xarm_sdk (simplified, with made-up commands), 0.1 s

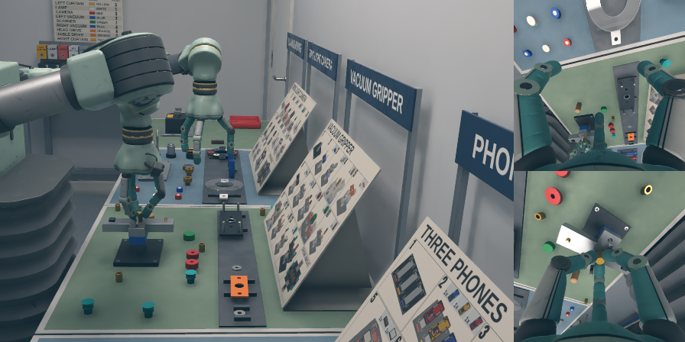R 357 35 97, 0 0 -100, -100 0 0, 9, tips 0 -11 146, 12 6 146, -12 7 146. L 485 325 151, 0 0 -100, 96 29 0, 120, tips 0 68 146, 59 -34 147, -59 -34 146. Base. Camera 504 -1087 523, 8 96 -28, 100 -7 4
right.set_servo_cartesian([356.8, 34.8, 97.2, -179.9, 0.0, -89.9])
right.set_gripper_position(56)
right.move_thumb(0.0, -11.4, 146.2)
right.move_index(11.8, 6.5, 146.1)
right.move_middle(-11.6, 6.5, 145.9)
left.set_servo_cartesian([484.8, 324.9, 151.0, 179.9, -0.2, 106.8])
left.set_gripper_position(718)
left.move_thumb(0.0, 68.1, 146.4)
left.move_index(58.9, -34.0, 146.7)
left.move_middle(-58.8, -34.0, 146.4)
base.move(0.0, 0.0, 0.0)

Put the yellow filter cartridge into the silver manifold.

right.set_servo_cartesian([356.9, 35.0, 90.0, -179.9, 0.0, -90.0])
right.set_gripper_position(0)
right.move_thumb(0.0, -1.9, 141.4)
right.move_index(-0.5, -0.6, 139.1)
right.move_middle(0.5, -0.2, 139.0)
left.set_servo_cartesian([484.7, 324.9, 151.0, 179.9, -0.2, 106.8])
left.move_thumb(0.0, 68.1, 146.3)
left.move_index(58.7, -33.7, 146.5)
left.move_middle(-59.2, -34.1, 146.4)
base.move(0.0, 0.2, 0.0)
